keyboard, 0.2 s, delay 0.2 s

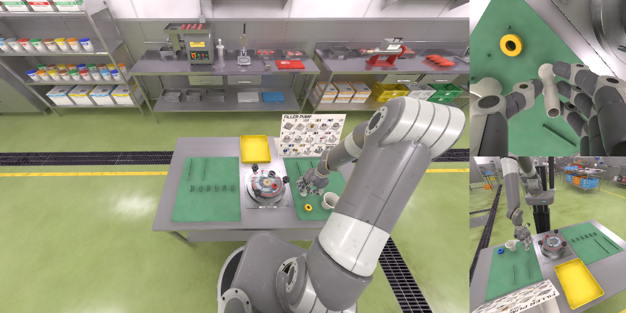R 414 823 392, 0 100 0, -66 0 75, 17, tips 0 -18 175, 30 15 176, 0 22 178, -30 14 176. Base. Camera 911, 0 80 60, 100 0 0

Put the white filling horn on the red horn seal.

> r3 x15
